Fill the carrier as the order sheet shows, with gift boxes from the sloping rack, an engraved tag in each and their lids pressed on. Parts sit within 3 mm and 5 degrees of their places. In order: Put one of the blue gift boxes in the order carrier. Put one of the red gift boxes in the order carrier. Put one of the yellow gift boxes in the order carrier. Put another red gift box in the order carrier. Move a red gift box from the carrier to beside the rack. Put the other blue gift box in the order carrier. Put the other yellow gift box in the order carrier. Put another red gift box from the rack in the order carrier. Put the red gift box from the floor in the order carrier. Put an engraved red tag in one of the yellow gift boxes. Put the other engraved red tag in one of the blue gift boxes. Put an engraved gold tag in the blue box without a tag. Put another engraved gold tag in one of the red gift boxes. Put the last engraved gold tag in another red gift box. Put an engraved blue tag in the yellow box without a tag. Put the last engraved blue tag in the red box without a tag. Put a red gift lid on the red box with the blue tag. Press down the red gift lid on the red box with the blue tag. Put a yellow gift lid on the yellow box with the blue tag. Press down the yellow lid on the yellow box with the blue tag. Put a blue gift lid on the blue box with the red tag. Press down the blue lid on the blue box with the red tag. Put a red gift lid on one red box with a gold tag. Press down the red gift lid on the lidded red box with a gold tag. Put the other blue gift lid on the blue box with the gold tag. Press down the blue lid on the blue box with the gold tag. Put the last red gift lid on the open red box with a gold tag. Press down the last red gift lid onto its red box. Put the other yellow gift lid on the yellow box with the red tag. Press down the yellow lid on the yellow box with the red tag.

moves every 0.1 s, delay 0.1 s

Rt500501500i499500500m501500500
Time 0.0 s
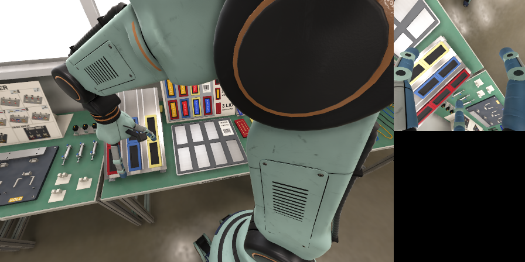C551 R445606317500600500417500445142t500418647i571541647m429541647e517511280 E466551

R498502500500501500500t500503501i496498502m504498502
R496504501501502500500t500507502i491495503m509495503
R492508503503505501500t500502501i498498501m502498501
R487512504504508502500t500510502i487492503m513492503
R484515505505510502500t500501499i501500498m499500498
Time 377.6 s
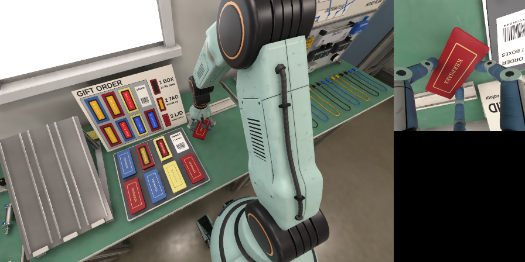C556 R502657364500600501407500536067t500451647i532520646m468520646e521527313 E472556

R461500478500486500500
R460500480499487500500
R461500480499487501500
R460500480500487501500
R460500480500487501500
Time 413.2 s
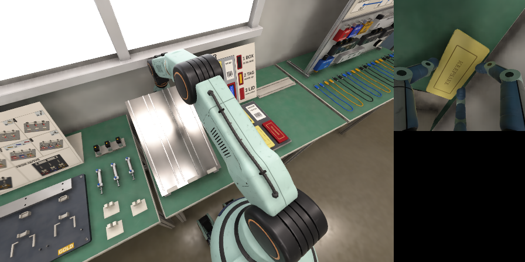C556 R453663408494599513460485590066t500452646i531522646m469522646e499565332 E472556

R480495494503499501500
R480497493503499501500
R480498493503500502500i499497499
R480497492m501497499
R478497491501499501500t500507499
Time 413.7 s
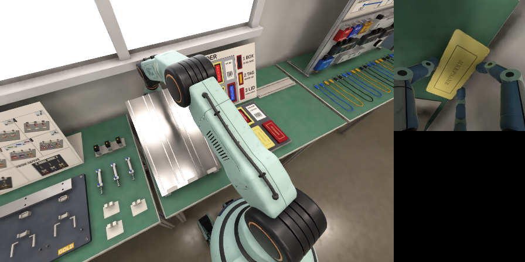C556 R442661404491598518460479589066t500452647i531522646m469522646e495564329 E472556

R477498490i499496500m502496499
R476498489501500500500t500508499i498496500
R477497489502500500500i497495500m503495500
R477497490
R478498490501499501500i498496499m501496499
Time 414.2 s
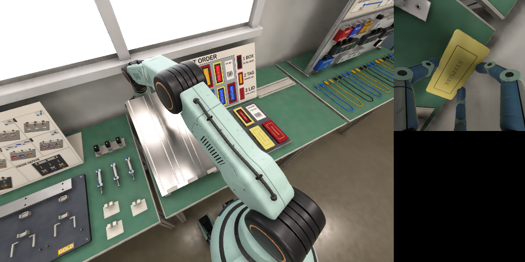C556 R429659399490597521459477588066t500453647i530522646m470522646e489565325 E472556

R478499489t500506499i500497499m500497499
R477498490501500501500t500505500i501498500m498498500
R476499489i502498500
R476498489501499500500t500507499i499496500m501496500
R476498489501499500500t500508499i497495499m503495499
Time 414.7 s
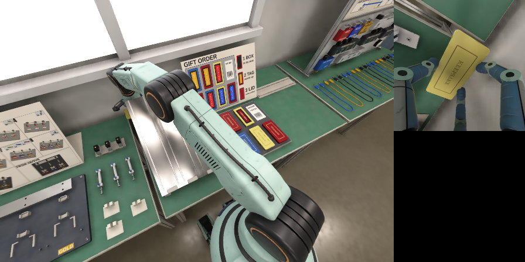C556 R417658393489597522458476588067t500453647i531523646m468523646e483569322 E472556

R477497489501500501500i496495499
R478496489501500501500t500507499i498496499m502496499
R480493489502500501500i500495500m500496500
R482492489502500501500t500506499i501496500m499496500
R483491489502500501500i502496500
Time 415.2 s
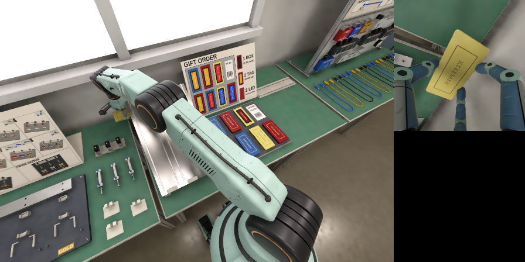C556 R405656387488596524458473587066t500453647i531522646m469522646e477574318 E472556

R483490488502500501500
R483489488502500501500i500496500m500496500
R484489487502500501500t500508499i498495499m501495499
R487489486502500501500i497495499m502495499
R489486485502500501500i498495499
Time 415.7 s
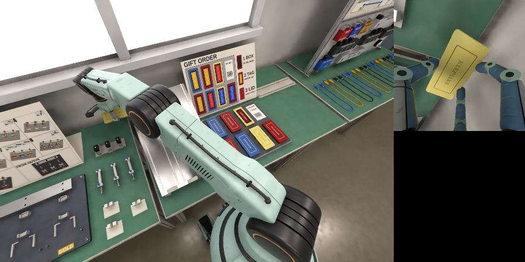C556 R396650380487595528459469586066t500452647i531522646m469522646e473573313 E472556

R494482485500500500500
R498480483497500499500m501495500
R502477482496500498500
R506476482496500498500
R508474481496500498500i499496500
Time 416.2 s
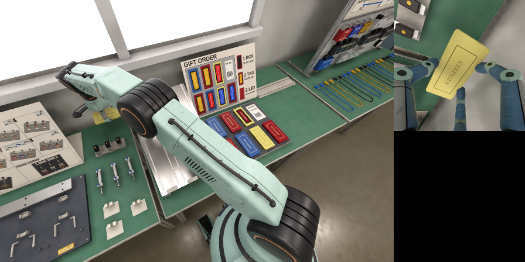C556 R394639371488596525459472586066t500452647i531522646m469522646e473565308 E472556

R508475482496500498500t500507499i500496500m500496499
R507476482496500498500
R507476482496500498500m499496500
R509476482496500498500m500496500
R510477482497500498500t500508499i498495499m501495499
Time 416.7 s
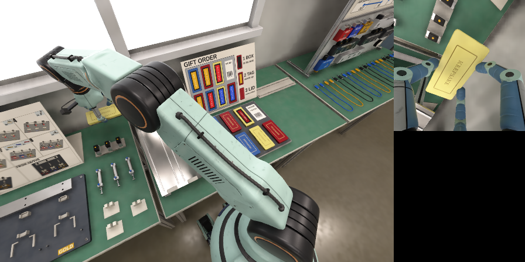C556 R398626361491598519458479588066t500452647i531522646m469522646e477553304 E472556

R508481484497500498500m502495499
R505484487497500499500
R502489492498500499500
R502493496
hold
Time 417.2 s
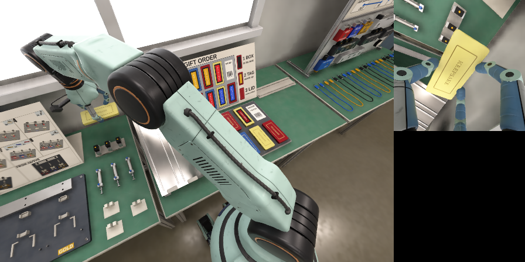C556 R402617354493599515457483589066t500452647i531522646m469522646e480545300 E472556

R500499500499500500500
R500500500
hold
hold
R503500499
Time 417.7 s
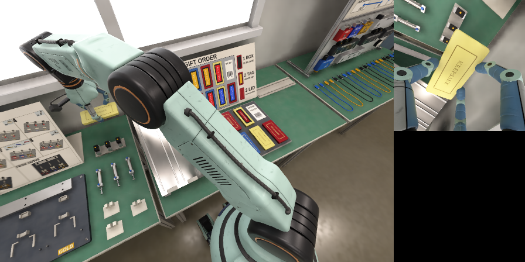C556 R402617354493599514457484589066t500452647i531522646m469522646e480545300 E472556

R507499498500499499500
R513499497499497499500
R519498496499496499500
R526498493498495499500
R531498490497494498500
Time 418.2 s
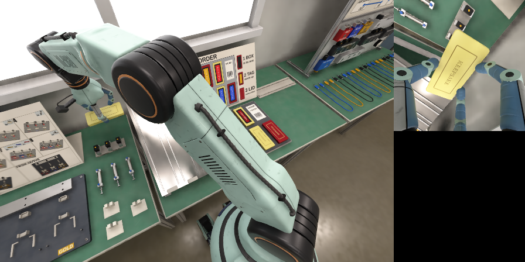C556 R409616352493599513453486587066t500452647i531522646m469522646e484540299 E472556

R536498490497494498500
R540498490497493498500
R540497489497492498500
R540497488497492497500
R539497488497493497500
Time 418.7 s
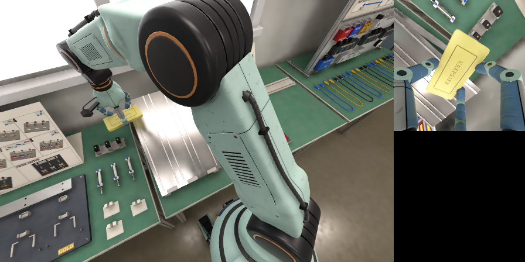C556 R429615346495600507441491580066t500452647i531522646m469522646e498526295 E472556

R540498490497493497500
R541499492497493497500
R542500495497492497500
R543501498497491498500
R544502502498490498500
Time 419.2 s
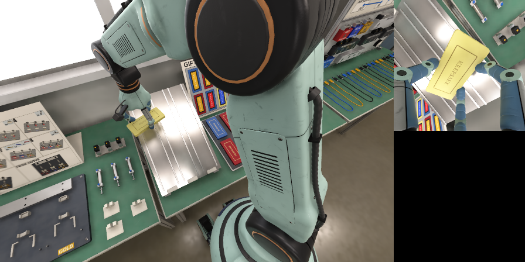C556 R452615341498600502430498571066t500452647i531522646m469522646e512516290 E472556

R545503506499488498500
R544503509499486499500
R545505512500486499500
R545507514500486499500
R542507516500486499500
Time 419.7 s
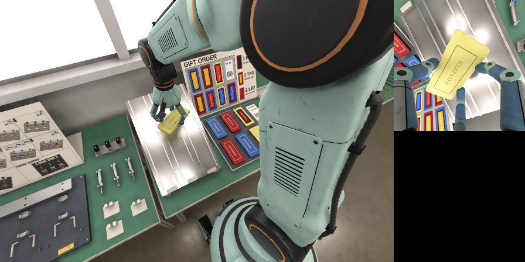C556 R477617346499600500415499552066t500452647i531522646m469522646e523512286 E472556

R541507517500486499500
R541508518500487499500
R542508518501487499500
R543507518501486499500
R543507517500486499500i500495500m501495500
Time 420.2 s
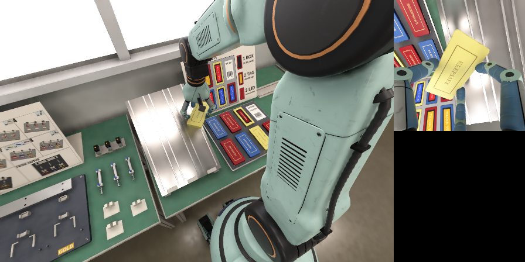C556 R500621355499600500404499528066t500452647i531522646m469522646e529511288 E472556

R543509517500486499500
R542510518501486500500
R541511518501486500500
R539514518500486499500i500496500m500496500
R537517519500487499500t500507500m499496500
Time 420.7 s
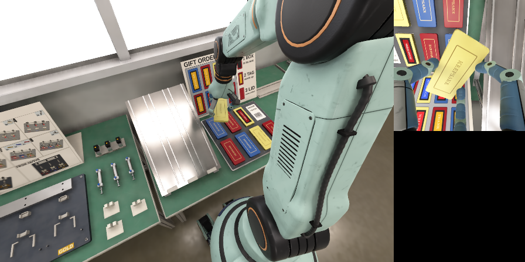C556 R521626364499600500400499504066t500452647i531522646m469521646e533513294 E472556

R535519519501488499500
R535521519501488499500
R533522519500488500500
R532524520500488500500t500506499i501497500
R531525519501489500500
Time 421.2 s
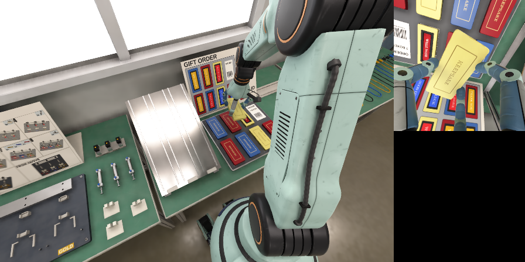C556 R542638375499600499402498478066t500452647i531522646m469521646e539519307 E472556

R531525518501489500500m499497500
R528523516501489499500
R524520514501490499500t500507499i500496499m500496499
R518517511501492500500i499496499
R512515507m501496499
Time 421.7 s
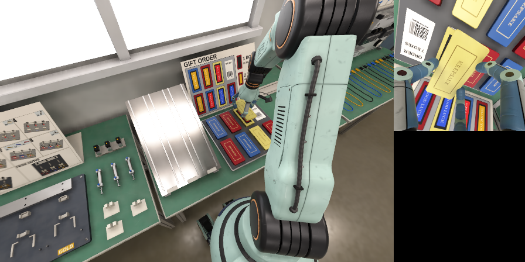C556 R557650384499600499409498459067t500452647i531522646m469522646e546528320 E472556

R507514504500498500500t500508499i498496499m502495499
R504514502t500509499i497495499m503495499
R502513501
R500514500501500499500
R499513500i498495500
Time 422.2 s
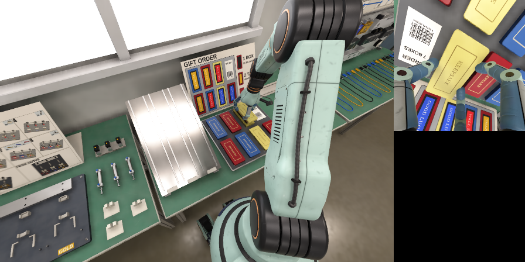C556 R560658386498600499410498456066t500452647i530522645m469521646e548534325 E472556

R499511500
R500509501
Rt500508499i500496500m501496500
R500501500m500496500
Rt500507499i501496500
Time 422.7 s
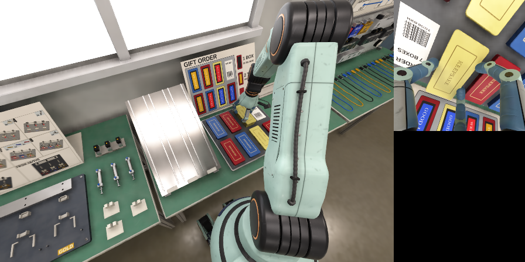C556 R560662386499600500410499456066t500452647i531522646m469521646e548536328 E472556

Rm499496500
Rt500506500m499497500
R500501500i501497500
R500502500
R499503500499500500500t500507499i500497499
R499503500
hold
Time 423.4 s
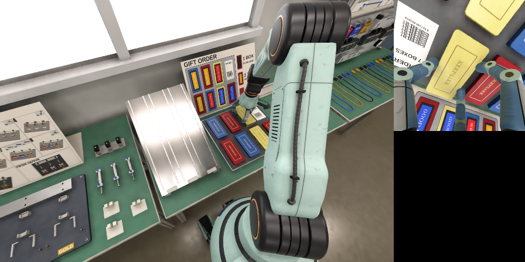C556 R560664386499600499410499456067t500452647i531522646m469522646e548537328 E472556

Ri499496499m501496499
Rt500508499i499495500m502495499
Ri498495500
Rt500509499
R500501501
R500502501t500508499i499495499
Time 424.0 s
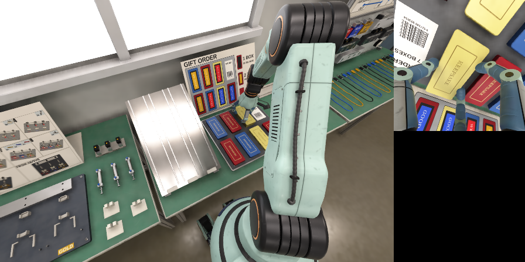C556 R560664386499600499410499456066t500453647i531522646m469522646e548537328 E472556

R500503500t500507499i500496499m501496500
R500503500m500496500
R500503500
R500503500m501496500
R500503500t500508499i499495500
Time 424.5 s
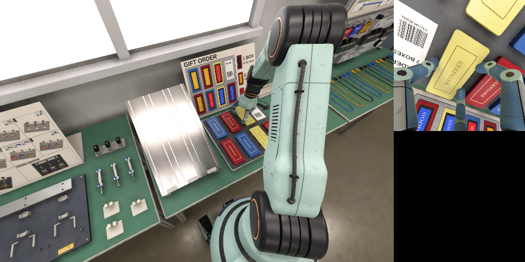C556 R560665386499600499410499456066t500452647i531522646m469522646e548538329 E472556

R500503500m502495499
hold
Rt500507499m501496499
hold
Ri500496500m499496500
Rt500505500i500497500m500497500
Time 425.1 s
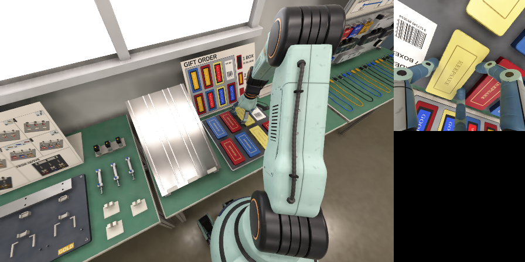C556 R560666386499600499410499456066t500452647i531522646m469522646e548539330 E472556

Rt500502500i500499500m500499500
Rt500499500i501500500m499500500
Rt500497500i503502500m497502500
Rt500495500i505502500m495502500
Rt500489500i516507500m484507500
Rt500493500i514505501m486505501
Rt500499500
Rt500503500i504500500m496500500
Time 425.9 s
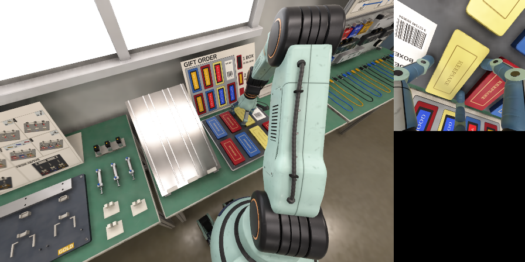C556 R560666386499600499410499456091t500442647i543527647m457527646e548539330 E472556

Rt500503500
hold
hold
R500496500
R500492500
R500490500
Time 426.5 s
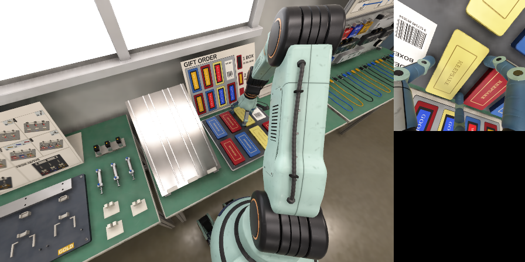C556 R560666386499600499410499456093t500445647i547527647m453527646e548538329 E472556

R500491501t500505500i495497500m505497500
R501494501t500511500i490494500m511494500
R503497502t500511500i490494500m511494500
R503499502t500511500i490494500m510494500
R503500501t500512500i490494500m510494500
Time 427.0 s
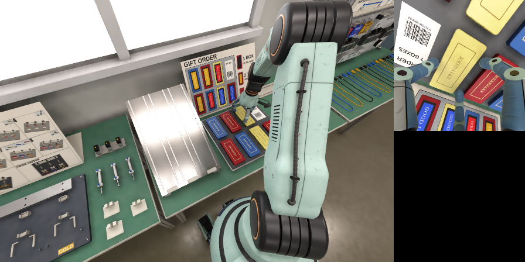C556 R560662386499600499410499456079t500452647i541524647m459524646e548537328 E472556

R503500502t500512500i490494500m510494500
R503500502t500506500i495497500m504497500
R502500502t500506500i495497500m504498500
R502500502t500506500i495497500m504498500
Rm504498500
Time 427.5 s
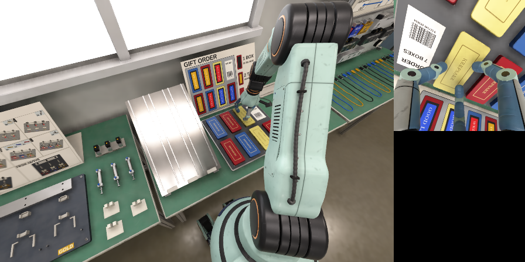C556 R562662387499600499410499456049t500468647i528517647m471516647e549537328 E472556

Rt500506500i495497500m504498500
R500502500t500506500i495497500m504498500
R500504500t500506500i495497500m504498500
R500505500t500506500i495497500m504497500
R500505500t500506500i495497500m504497500
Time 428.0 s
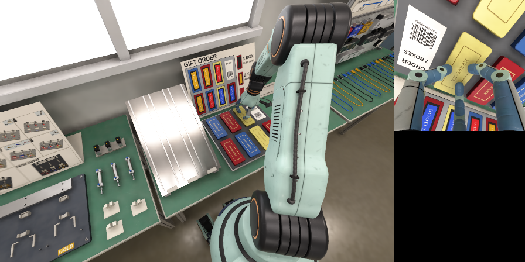C556 R562663388499600499410499456032t500478647i521512647m477513647e549538329 E472556

R500504500t500505500i495497500m504497500
R500505499t500505500i495497500m504498500
R500506499t500505500i496497500m504498500
R500507499t500504500i496498500m504498500
R499509500t500504500i496498500m504498500
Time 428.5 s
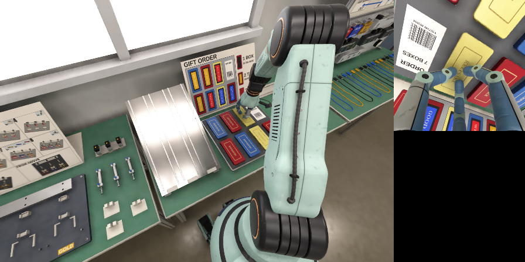C556 R562664388499600500410499456015t500487646i513508646m483509646e549538330 E472556

R499510500t500503501i497498501
R500511499t500502501i498499501m502499501
R500512499t500502501i498499501m502499501
Rt500502501i498499501m499500501
Rm497502501
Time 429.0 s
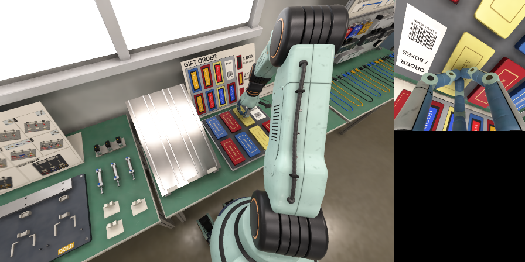C556 R562664389499600500410499456001t500495645i507505645m490506645e550539330 E472556

Ri498498501
R499513499t500500501
R499512499
R499510499i500499501
R499506499t500503498i496496497m504497498
R499502498t500507496i490493494m511493495
R499497498t500511493i485490490m515491491
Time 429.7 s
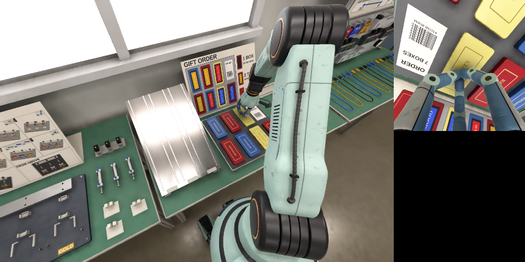C556 R562664388499600499410499456001t500496646i507505646m489507645e549539330 E472556

R499489500m512493493
R500481501t500500501i499497501m499500503
R502476499i499497501
R503473497t500491501i507502501m495503502
R509472493t500491499
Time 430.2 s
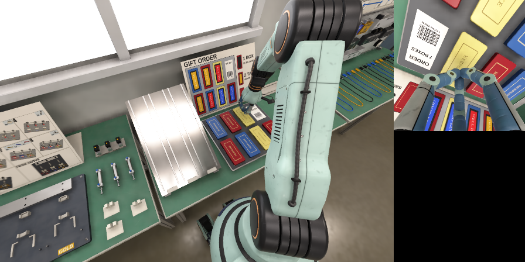C556 R562655387499600499410499456001t500494647i507505647m491505647e549534326 E472556

R516474489t500494499i504502499m499501500
R524478484t500486500i511507500m490506500
R530481480t500494500i505503500m495503500
R532482477t500485500i514508500m486508500
R532482475t500496500i505503500m495503500
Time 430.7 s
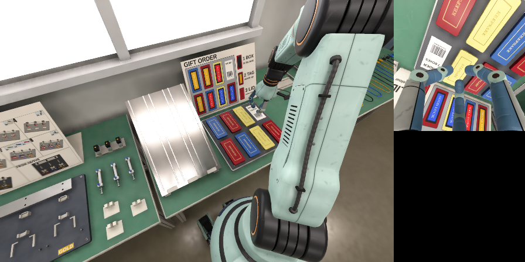C556 R574642379499600500410499456025t500479646i517510647m483510646e552526316 E472556

R532483475t500486500i513508500m487507500
R532484476t500495500i505503500m495503500
R532483476t500485500i514508500m486508500
R532482475t500496500i505502500m496503500
R529484477t500486500i513507500m487507500
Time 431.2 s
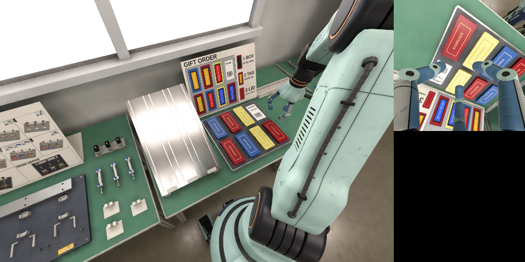C556 R592632366499600500410499456058t500462647i532519647m468519647e557519306 E472556

R525487482t500495500i504502500m496502500
R518491489t500485500i513508500m486508500
R510495494t500477500i520512500m480512500
R505498497t500467500i529517500m471517500
Rt500474499i524514499m477513499
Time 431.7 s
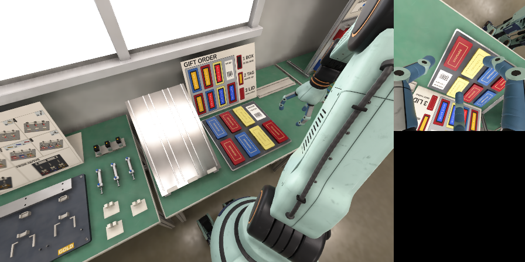C556 R602627358499600499410499456103t500439647i551530648m449530648e560516300 E472556

Rt500486500m485508499
Rt500496500i506503499m494503499
Rt500498500
hold
hold
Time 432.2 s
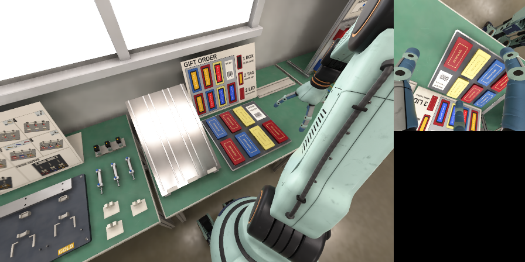C556 R602627358499600499410499456142t500418647i571541647m429541647e560516300 E472556

hold
hold
hold
hold
hold
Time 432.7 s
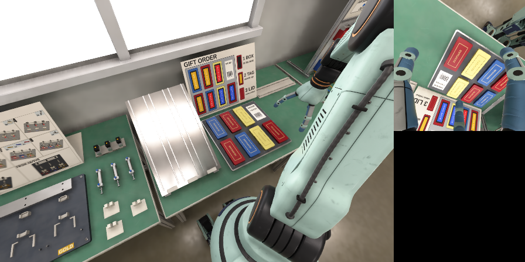C556 R602627358499600499410499456142t500418647i571541647m429541647e560516300 E472556

hold
hold
hold
hold
hold
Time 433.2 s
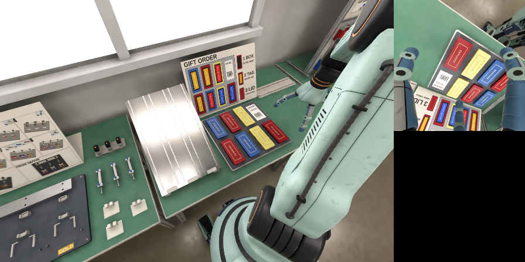C556 R602627358499600499410499456142t500418647i571541647m429541647e560516300 E472556

done
